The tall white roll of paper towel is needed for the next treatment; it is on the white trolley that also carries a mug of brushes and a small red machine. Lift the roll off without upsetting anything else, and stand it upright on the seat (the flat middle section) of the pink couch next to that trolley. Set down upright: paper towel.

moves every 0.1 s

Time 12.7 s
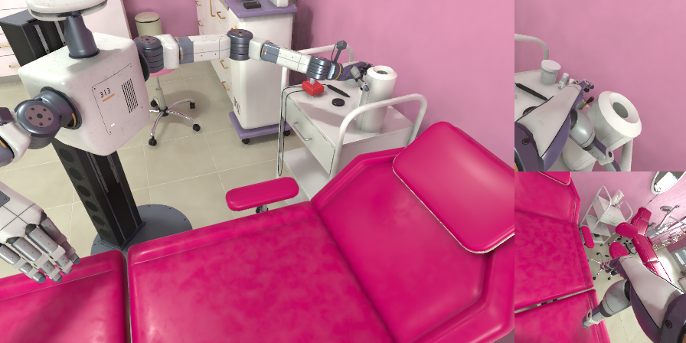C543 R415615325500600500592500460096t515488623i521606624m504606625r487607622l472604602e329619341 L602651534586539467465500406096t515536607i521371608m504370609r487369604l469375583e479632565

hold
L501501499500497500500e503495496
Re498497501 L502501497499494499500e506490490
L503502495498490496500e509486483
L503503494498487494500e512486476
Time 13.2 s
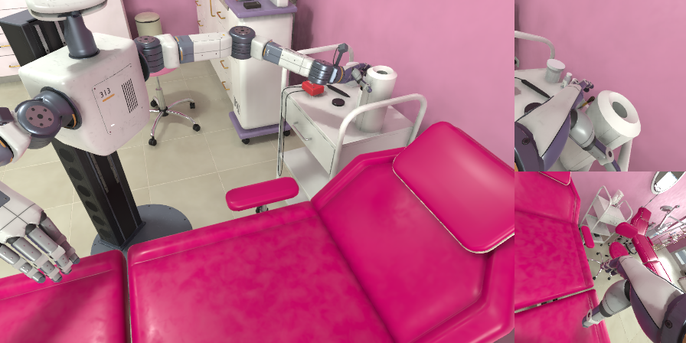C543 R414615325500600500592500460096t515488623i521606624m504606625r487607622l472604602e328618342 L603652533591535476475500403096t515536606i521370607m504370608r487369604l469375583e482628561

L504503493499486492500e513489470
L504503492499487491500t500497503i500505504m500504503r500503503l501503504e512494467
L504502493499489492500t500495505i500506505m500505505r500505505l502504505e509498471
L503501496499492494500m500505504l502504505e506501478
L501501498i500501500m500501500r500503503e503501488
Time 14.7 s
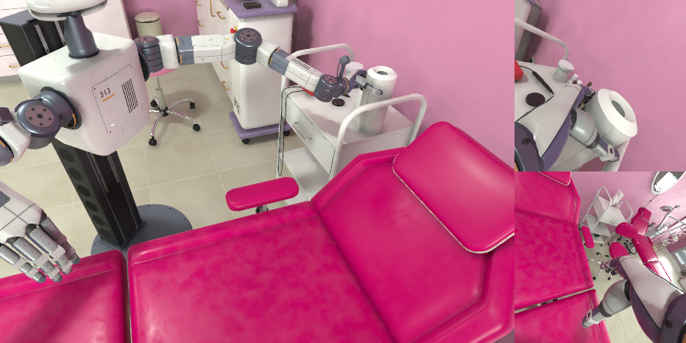C543 R415615325500600500592500460096t515488623i521606624m504606625r487607622l472604602e328618342 L605652531597522494494500400096t515518620i521401625m504398625r488400621l472401605e488625546

Lt500492504i500493498m500511500r500505500l500504502
Lt500490504m500505500r500501500l501503501
Lt500497501i500507502m500501501r500502500
Lt500492501i500514503m500502500
Lt499487502i500516503m500506500r500504501
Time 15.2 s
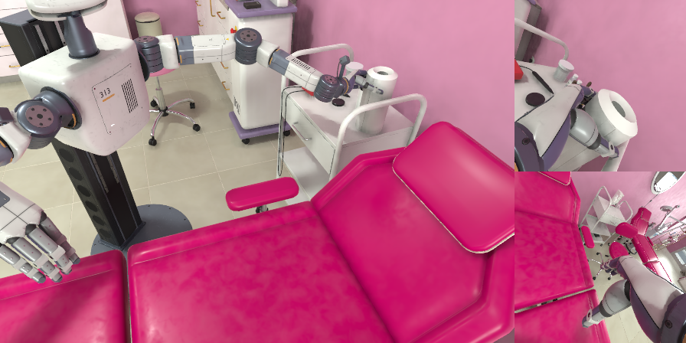C543 R415615325500600500592500460096t515488623i521606624m504606625r487607622l472604602e328618342 L605652530597522494493500400096t515513622i521402625m504402625r488402621l473406607e488625546

Lt500484503i500510501m500507500r500505501
Lt499485503i500510501m500507500l500501501
hold
hold
L500494500t499488502r500504500e500493499
L499487499e500486500
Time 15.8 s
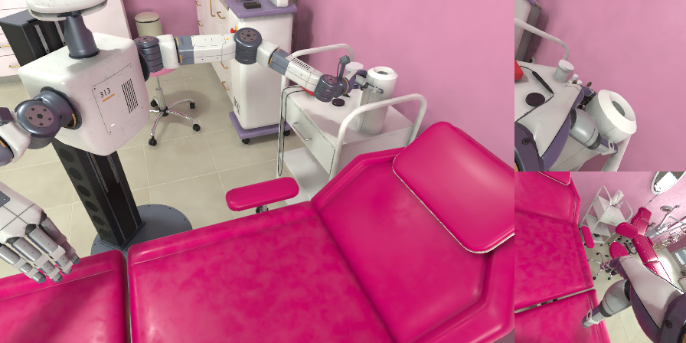C543 R415615325500600500592500460096t515488623i521606624m504606625r487607622l472604602e328618342 L605652530597522494494500400090t514509623i521405625m504404625r487404622l473407608e488624545

L495479500e498480505
L489476501t501489502r500505500e496478511
L481479501t501483504i500514500m500512500l500507501e493481518
L475484501e491485523
Re501501500 L477490501
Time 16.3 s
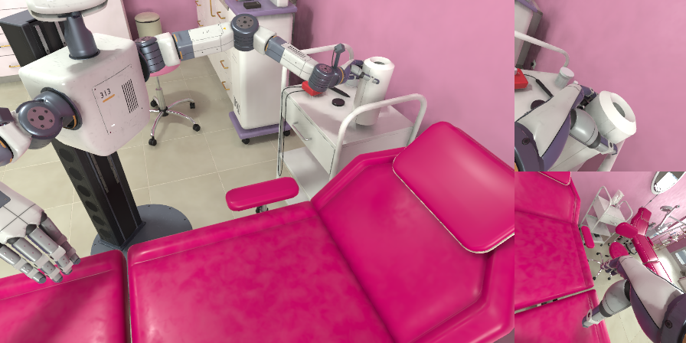C543 R415615325500600500592500460096t515488623i521606624m504606625r487607622l472604602e328617342 L599642530597522494493500400088t514510623i521408625m504407625r487407621l473412609e485615552

L482494500t502480504i500510500m501507499r501504500
L491497499
L497499499
hold
hold
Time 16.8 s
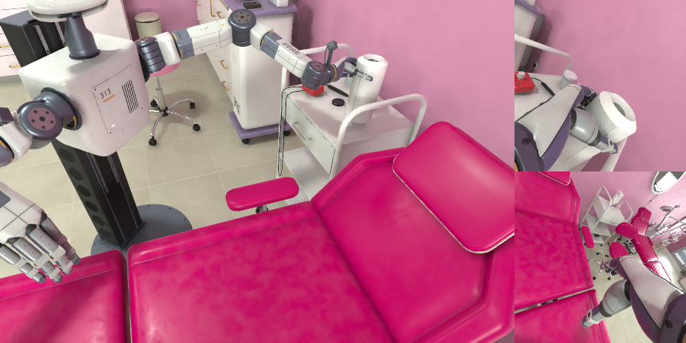C543 R415615325500600500592500460096t515488623i521606624m504606625r487607622l472604602e328618342 L593640530597522494494500400085t515509624i521409625m504408625r488408621l473414609e483613556

L489494497500504501500
L478488493500508501500t500482503m500507500r500504501
L467480493500512501500
L461477491500514502500
L456475489500516502500
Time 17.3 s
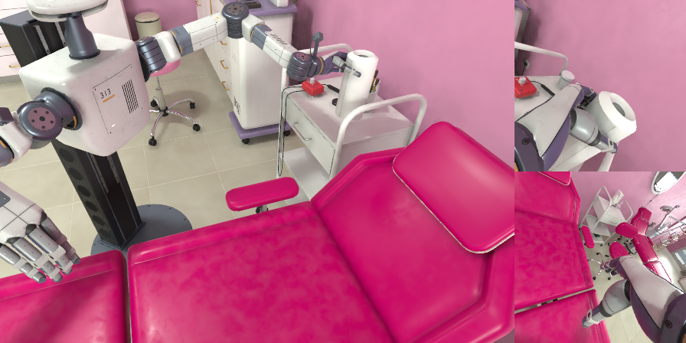C543 R415615325500600500592500460096t515488623i521606624m504606625r487607622l472604602e328618342 L581634526595524479478500402085t515509624i521409625m504409625r488409622l473414609e476610570

L453475486501517501500t501484503i500510500r500502500
L453474486501517501500
L454473486500517501500
L453474486500517501500
L451476483500518500500
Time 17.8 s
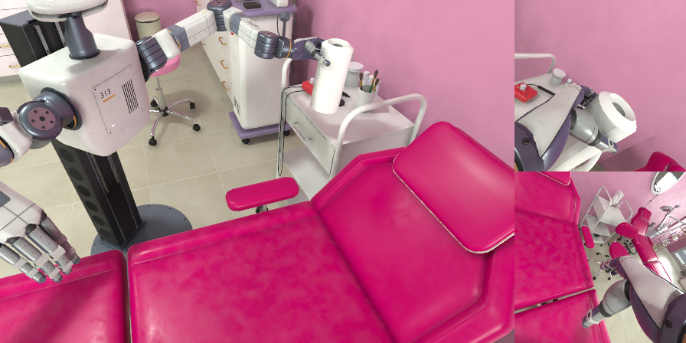C543 R415615325500600500592500460096t515488623i521606624m504606625r487607622l472604602e328618342 L556621518584527452450500413085t515509624i521409625m504409625r488409622l473414609e460612588

L453479478500517500500e478505519
Re500500500 L456483471500517500500
L461489464500516500500
L465496460500516500500
L471501457500516500500
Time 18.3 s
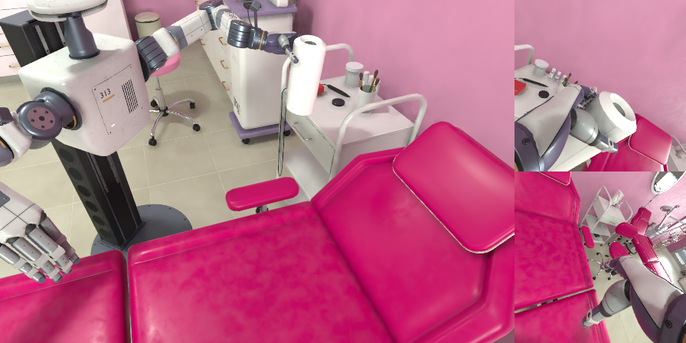C543 R414615325500600500592500460096t515488623i521606624m504606625r487607622l472604602e328618342 L533614501566527430427500431085t515509624i521409625m504409625r488409622l473414609e454613592

L475506453500517500500
L480509452500516500500e515488486
Re500500500 L483512452500515500500e517487483
L486516453500515500500e519490480
Re497497501 L487519452499515500500e522494477
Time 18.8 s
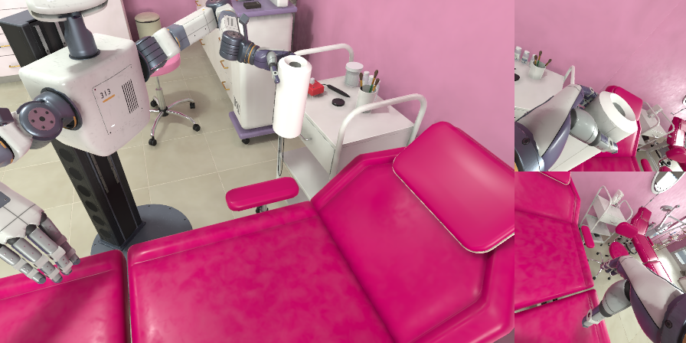C543 R414615325500600500592500460096t515488623i521606624m504606625r487607622l472604602e329619342 L522619475544527414411500455085t515509624i521409625m504409625r488409622l473414609e463608584

L490519451499515500500e524495473
L491520450499514500500
L492518456499512500500e524513473
L493514462500510500500e521534478
L494512467500509500500e518547481
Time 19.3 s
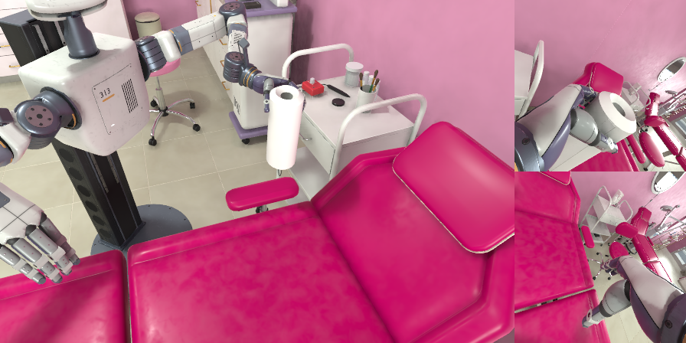C543 R415615325500600500592500460096t515488623i521606624m504606625r487607622l472604602e329618342 L517629450522526406403500477085t515509624i521409625m504409625r488409622l473414609e476613570

L494513466499510500500e516554478
Re499499500 L494514463498510499500e513557474
L495516461498510499500e510553469
L495517456499511500500e508545465
Re501501500 L494519452499512500500e507537462
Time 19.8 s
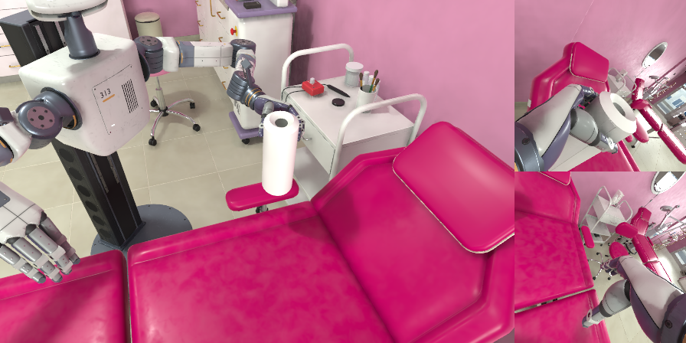C543 R415615325500600500592500460096t515488623i521606624m504606625r487607622l472604602e329618342 L514636432507525403400500493085t515509624i521409625m504409625r488409622l473414609e483640556

L492521450498512500500e505532460
L491522451498512500500e503526460
L491520451499512500500e501525459
L492520451499511500500e497527457
L492521452499510500500e493529456
